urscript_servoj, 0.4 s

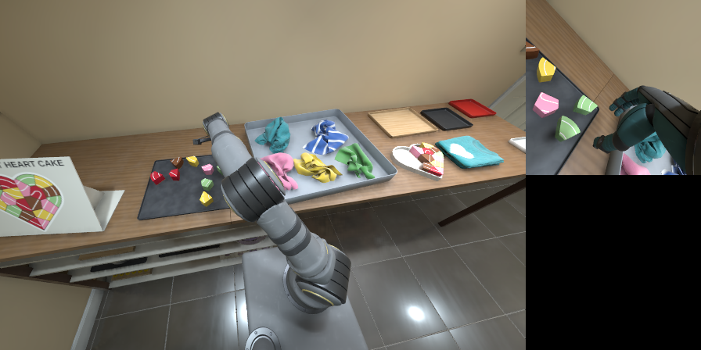R joints -55 37 -41 82 10 35 23, 580 216 166, 0 0 -100, 100 -4 0, 49, tips 12 9 105, 18 70 105, 3 70 106. Torso joints 563. Base. Head -10 52. Camera 14 148 678, 61 -11 -79, -17 -98 0
servoj([-0.9592, 0.6406, -0.7150, 1.4266, 0.1772, 0.6179, 0.4044])
rq_move(101)
set_thumb([0.012, 0.009, 0.105])
set_index([0.018, 0.070, 0.105])
set_middle([0.003, 0.070, 0.106])
set_torso([0.563])
set_base([0.000, 0.000, 0.0000])
set_head([-0.1753, 0.9066])

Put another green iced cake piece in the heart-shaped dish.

servoj([-0.9586, 0.6393, -0.7147, 1.4281, 0.1775, 0.6171, 0.4033])
rq_move(99)
set_middle([0.004, 0.070, 0.106])
set_base([0.002, 0.018, 0.0000])
